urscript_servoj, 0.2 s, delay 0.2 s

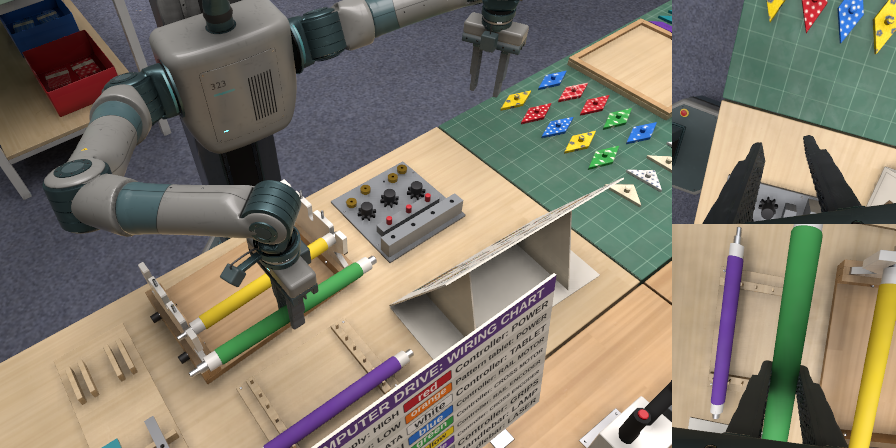R joints 109 25 -94 73 -76 99 131, 704 -168 1051, 1 -1 -100, -99 -12 -1, 27. L joints 117 83 -85 118 109 -116 -21, 397 499 1059, 0 0 -100, 87 50 0, 45. Torso joints 611. Base. Camera 1224 -318 1902, -58 28 -76, 49 87 -6
servoj([1.8982, 0.4380, -1.6456, 1.2659, -1.3256, 1.7208, 2.2832]) # right
rq_move(201) # right
servoj([2.0388, 1.4566, -1.4906, 2.0604, 1.8971, -2.0183, -0.3694]) # left
rq_move(165) # left
set_torso([0.611])
set_base([0.000, 0.000, 0.0000])

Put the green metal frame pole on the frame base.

servoj([1.9402, 0.5978, -1.6168, 1.6757, -1.2664, 1.7131, 2.5274]) # right
rq_move(255) # right
servoj([2.0384, 1.4571, -1.4909, 2.0600, 1.8954, -2.0178, -0.3710]) # left
set_base([0.000, 0.000, 0.0004])
